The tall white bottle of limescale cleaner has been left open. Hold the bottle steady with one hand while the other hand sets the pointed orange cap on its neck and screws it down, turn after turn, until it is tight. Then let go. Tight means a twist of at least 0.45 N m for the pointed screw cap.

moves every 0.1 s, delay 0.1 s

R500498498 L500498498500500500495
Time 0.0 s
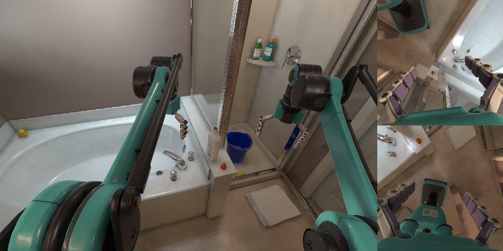C540 R588615369500600500586500450116e564568267 L486613377500600500413500550116e476554270

R501500499501499500500 L505503501500499500500
R501502499 L512511506500498500486
R503504501503498500500 L522522513500497500500
R503506502504497500500 L530532519500496500492
R504507502505496500500 L535537522500495500500
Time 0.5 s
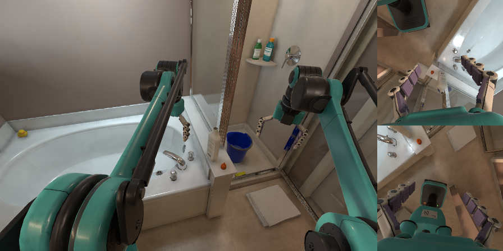C540 R589617370500600503588501452116e564567265 L493620382500600500412500547094e477555275

R504508502505496500500 L538539523500494500491
R504508502505496500500 L538540523501494500500
R503508502505496500500 L538540524501494499491
R503508502505496500500 L538540524501494499500
R503508502505496500500 L538540524500494499492
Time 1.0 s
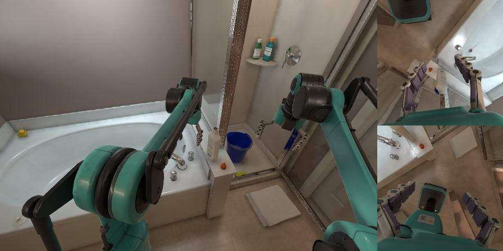C540 R590621372500599510591505458116e563565261 L509639393500600500408500539076e482558291

R504508502505496500500 L538540524500494500500
R504509502505496500500 L538540524500494500493
R504509502505496500500 L538539523501494500500
R504508502505496500500 L537539523501494499500
R503508502505496500500 L538540523501494499500
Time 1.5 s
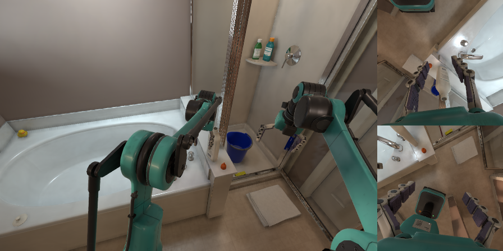C540 R592626373499598518593508464116e563563258 L526658404499600500405500530061e491567307

R503508502505496500500 L537540524500494499500
R503508503505496500500 L538540524500494500500
R504508502504496500500 L537540524501494500500
R504508502505496500500 L538540524501494500500
R504508502505496500500 L538540524501494499500
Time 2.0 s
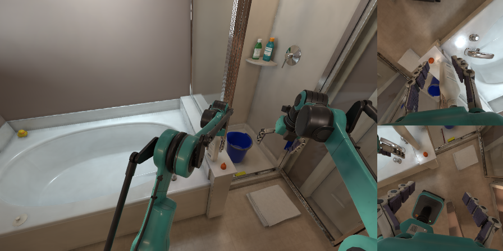C540 R593630375497597524595510471116e563563256 L543677416499600500402499521061e501581323

R503508502505496500500 L537541524501494499500
R503508503505496500500 L536541523501494499500
R503508502505496500500 L533544521500494500500
R503508502505495500500 L529547518500495500500
R503508502504496500500 L522550513501495500500
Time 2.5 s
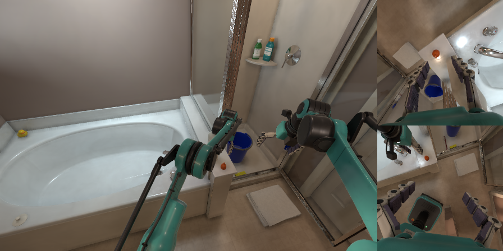C540 R594635376495595532597512478116e564562254 L558697426499600499401499511061e512604335

R503507502504496500500 L514549509501495499500
R502505502504497500500 L508542504501495499500
R502504501503498500500 L503533501
L501521499
R500500499501499500500 L500510499500499500500
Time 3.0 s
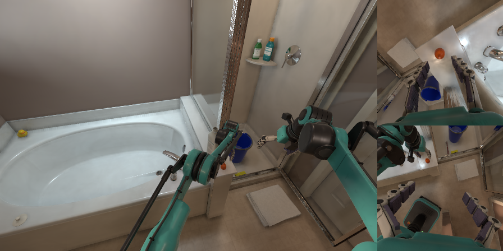C540 R595638377494593536598513483116e564562254 L562715429500600500400500506061e515618339

R500499499
L500498499
hold
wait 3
R499497498 L500496499
hold
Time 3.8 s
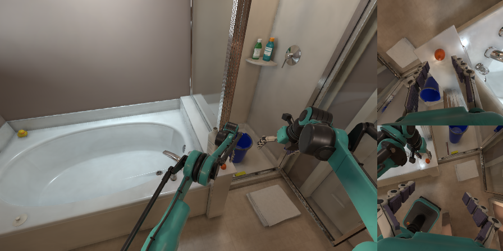C540 R595638377493593536598513484116e564562254 L562716429500600500400500505061e515619340

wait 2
R500498499
hold
L499500498
L499509497
L500521497
L500531497
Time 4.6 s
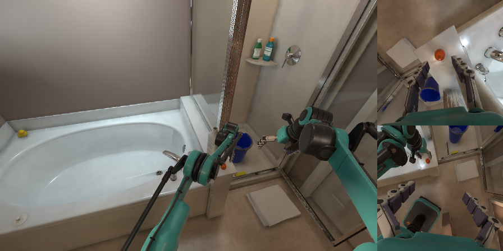C540 R595637377493593536598513484116e564562254 L562718428500600500400500505061e515620340

L500535498
L500528498
L500518499
L500508499
hold
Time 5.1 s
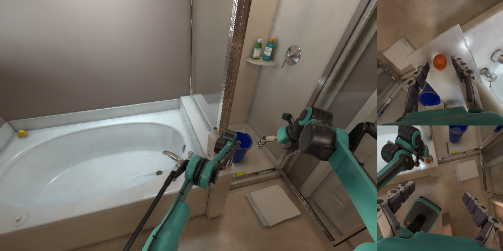C540 R595638377493593536598513484116e564562254 L562730428500600500400500505061e516628341

hold
L500498499501500500460
L500498499501500500460
L500498499500500500460
L499498499500500500460
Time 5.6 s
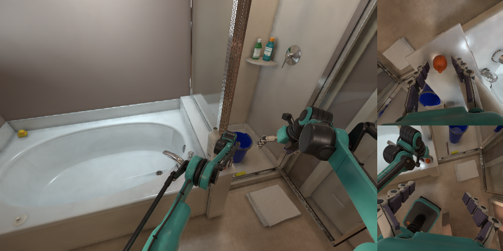C540 R595638377493593536598513484116e564562254 L562731428500600500400500505053e516628341

L499498499500500500460
L500499499500500500490
R499500499501500500496 L500497499500500500490
R496508503503498500500 L500487499500496500490
R493518507506495500488 L500474499500491500500
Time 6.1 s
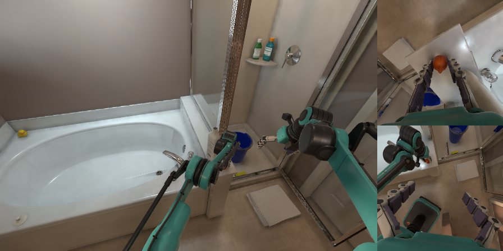C540 R595638377493593537598513484116e564562254 L562731428500600500400500505037e516627341

R488530513510491499500 L499459499500485500500
R484539518513488499493 L498448499500480500500
R481543522515487500500 L497441498500478500500
R479543524516487500493 L496439498500477500500
R478542526516487500500 L494439497500477500500
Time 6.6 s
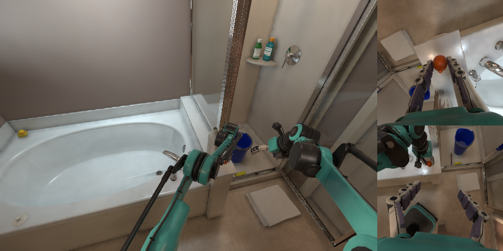C540 R589654385487585551599514502093e565564259 L561711428500600500402500478037e514612338

R476540528515487500500 L492440497500477500500
R474537531515486500500 L491440497500477500500
R473534533515486500500 L490440497500477500500
R471530535516486500500 L490440497500477500500
R470526537516487500503 L489440497501477500500
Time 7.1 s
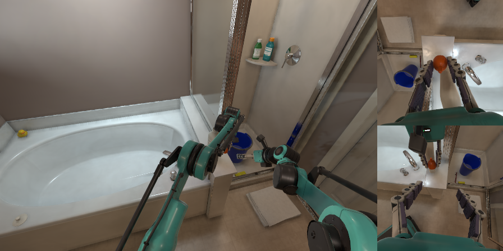C540 R577672399475571566596511525089e568575274 L558685427500600500416500445037e510598333

R469522539516487500503 L489440496501477500500
R468518541515487500503 L489440496500477500500
R470514539514487500494 L490444496500479500500
R472510536513489500500 L491449497500481500500
R477506530509492500500 L493459497500484500500
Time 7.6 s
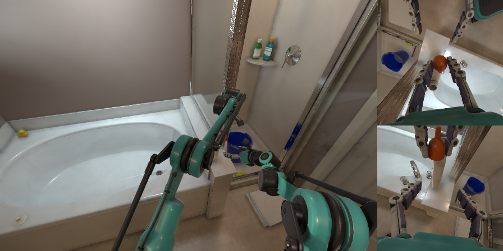C540 R564681417461555574589502546086e569590289 L553659425500600500440500420037e506590328

R483503522 L495468497500488500500
R491500513 L497481498500493500500
R496499505
hold
hold
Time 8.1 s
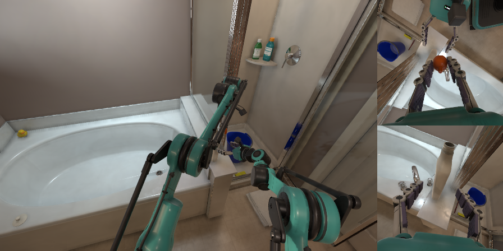C540 R558683424457550575586500550086e568595293 L552649425500600500451500413037e505589328

hold
hold
hold
R501497498
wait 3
R496504508
R491510518500498500500
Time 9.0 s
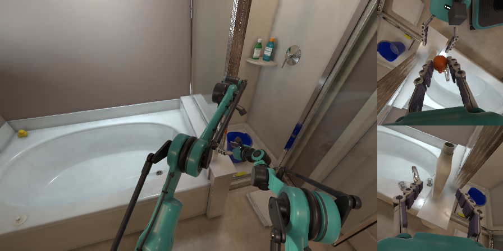C540 R558683425457550575586500550086e568595293 L552649425500600500451500413037e505589328

R486517528
R483520532500497500500
R481521534501497500500
R480521534
R481519531
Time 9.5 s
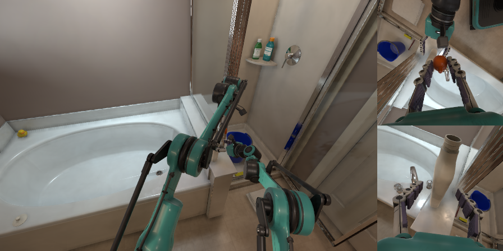C540 R550693439453550573584500554086e565612302 L552649425500600500451500413037e505589328

R482517527
R486513520
R490509514
R495504507
hold
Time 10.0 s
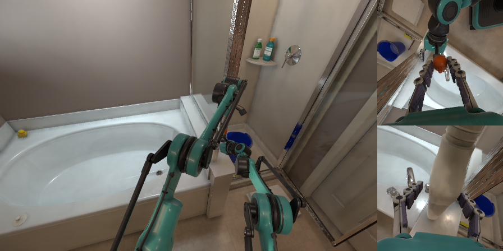C540 R544699448453550573584500554086e562626306 L552649425500600500451500413037e505589327

R500498500
R500498499500500500460
R500498499500500500460
R500498499500500500460
R500498499500500500460
R500498499500500500460
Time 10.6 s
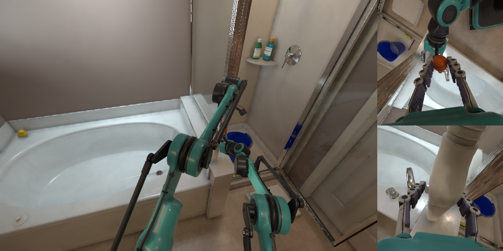C540 R544699449453550573584500554051e562626306 L552649425500600500451500413037e506589328

R500498499500500500490
R500497498500500500490 L500498498500499500500
R501494497500500500490 L500498498500492500500
R502490494 L500498498501482500500
R505489484 L501498498501471500500
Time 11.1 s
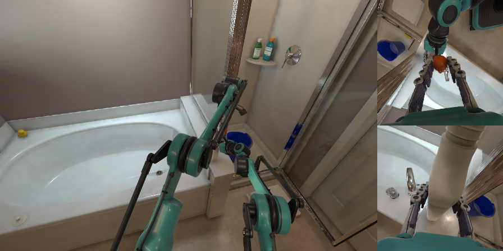C540 R544699448453550573584500554048e562625305 L552649425500600500456500410037e505588327

R508490472 L501497498500463500500
R511492464 L501497498500458500500
R512495462 L500498498500457500500
R512496462 L500498498501456500500
R511498464 L500498498501456500500
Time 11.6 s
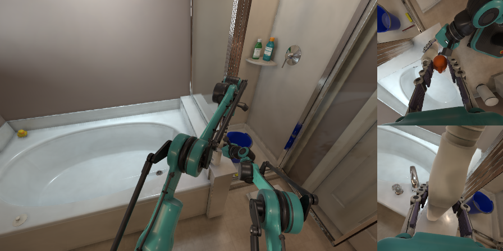C540 R548697436454550573584500554048e565610301 L552649425500600500514500401037e505588327

R509501471 L500498498500458500500
R507504479 L500498499500460500500
R504505488 L500498499500466500500
R502503494 L500498499500473500500
L500498498500484500500
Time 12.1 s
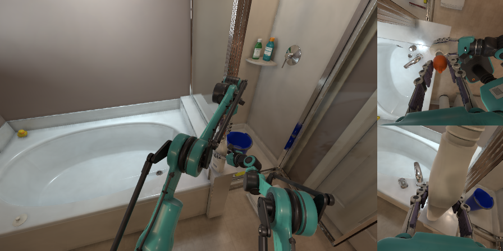C540 R551699426453550573584500554048e566607299 L552649425500600500568500427037e505589327

hold
R500498499
hold
hold
hold
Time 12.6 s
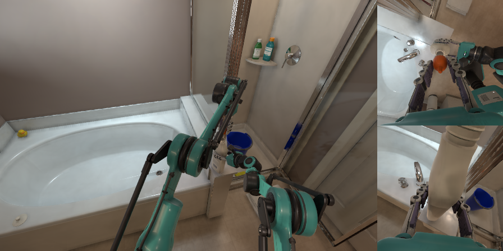C540 R551699426453550573584500554048e566607299 L552649425500600500575500434037e505589328

L501508499501500500500
L501518499
L501526499
L501527500
L501522499
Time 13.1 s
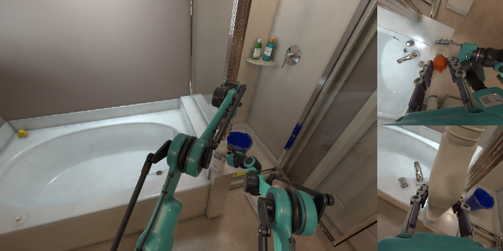C540 R551699426453550573584500554048e566607299 L552656425500600501575500434037e505589328

L500516499
L500512498
L500510499
L500509499
L500507499
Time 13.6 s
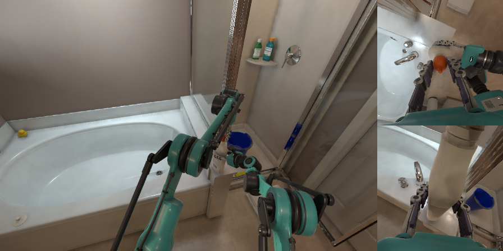C540 R551699426453550573584500554048e566607299 L552664425500600501575500434037e506590328

hold
hold
L500499499
hold
hold
L501499498501507501500
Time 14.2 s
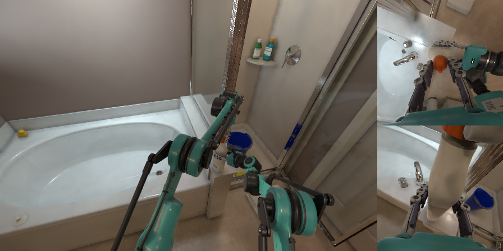C540 R551699426453550573584500554048e566607299 L552666425500600500575500434037e506590329

L501499498501520501500
L501499498501535501500
L500499499501548500500
L500499499501555500500
L500499499501558500500
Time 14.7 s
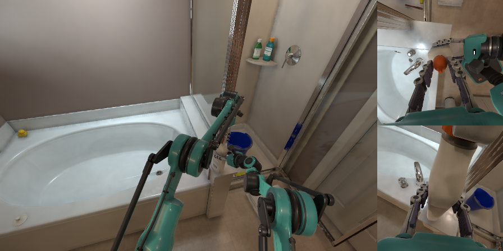C540 R551699426453550573584500554048e566607299 L552666425500600500539500408037e506590328

L501499499501559501500
L501499499501559501500
L500499499501559500500
L500499499501559500500
L500500499501560500500
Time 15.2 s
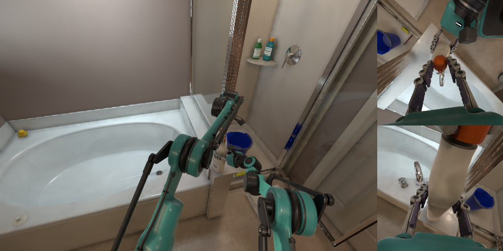C540 R551699426453550573584500554048e566607299 L552666425500600500451500413037e506590329

L501500499501560500500
L501499499501559500500
L501500499501559500500
L501500499501559500500
L500500499500559499500
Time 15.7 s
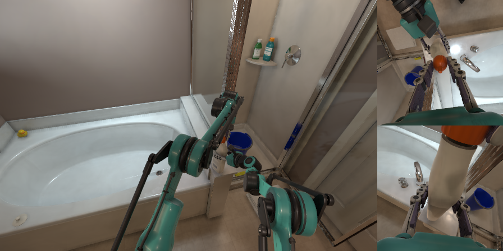C540 R551699426453550573584500554048e567607299 L552666425500600500401500486037e506590329

L500500499500559499500
L501500499500560500500
L501501499500560500500
L501501499500559500500
L501501499500559499500
